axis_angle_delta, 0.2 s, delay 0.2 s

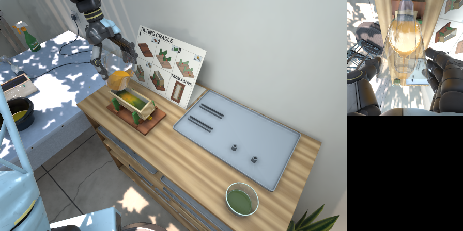R 675 -192 286, -21 -16 -96, 59 -80 0, 109, tips 0 -71 176, 30 56 178, 0 62 178, -30 59 178. Base. Camera -10 -266 756, 62 -13 -78, -25 -97 -4

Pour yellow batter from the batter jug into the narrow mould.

position: -5.8 -3.4 0.3; rotation: -0.59 0.80 0.07 8.4; gripper: 9.4; thumb: 0.0 2.2 0.1; index: 0.0 -1.2 -0.1; middle: 0.0 -1.0 0.0; ring: 0.0 -1.3 0.0
base: 0.0 0.0 0.0
